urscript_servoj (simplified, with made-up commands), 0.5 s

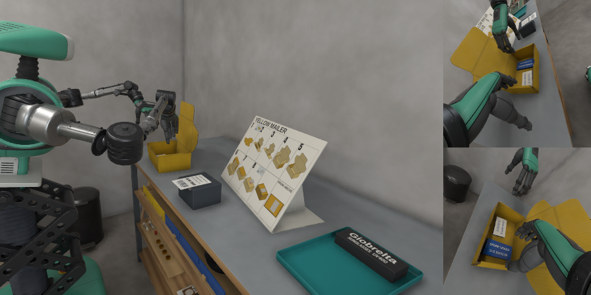R joints 83 44 -61 102 85 -69 -17, 549 -70 926, 10 -1 -100, 37 93 3, 64, tips 15 7 125, 21 86 126, 4 86 126, -12 87 121, -27 88 109. L joints 86 62 -64 104 103 -69 -28, 522 175 932, 1 -2 -100, -38 92 -2, 96, tips 15 10 124, 21 -103 125, 4 -104 126, -13 -104 122, -28 -101 104. Torso joints 173. Base. Camera 139 -1103 1224, 54 79 -29, 83 -55 4
right: servoj([1.4520, 0.7618, -1.0566, 1.7789, 1.4825, -1.2107, -0.2972])
right: rq_move(86)
right: set_thumb([0.015, 0.007, 0.125])
right: set_index([0.021, 0.086, 0.126])
right: set_middle([0.004, 0.086, 0.126])
right: set_ring([-0.012, 0.087, 0.121])
right: set_little([-0.027, 0.088, 0.109])
left: servoj([1.5024, 1.0757, -1.1087, 1.8206, 1.7946, -1.2099, -0.4968])
left: rq_move(0)
left: set_thumb([0.015, 0.010, 0.124])
left: set_index([0.021, -0.103, 0.125])
left: set_middle([0.004, -0.104, 0.126])
left: set_ring([-0.013, -0.104, 0.122])
left: set_little([-0.028, -0.101, 0.104])
set_torso([0.173])
set_base([0.000, 0.000, 0.0000])

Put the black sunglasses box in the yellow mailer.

right: servoj([1.4339, 0.8994, -1.0317, 1.9847, 1.2922, -1.1876, 0.1586])
right: set_ring([-0.012, 0.086, 0.121])
left: set_thumb([0.016, 0.010, 0.124])
left: set_index([0.021, -0.104, 0.125])
left: set_middle([0.004, -0.103, 0.126])
left: set_ring([-0.012, -0.104, 0.122])
left: set_little([-0.028, -0.102, 0.104])
set_base([0.000, 0.000, -0.0001])
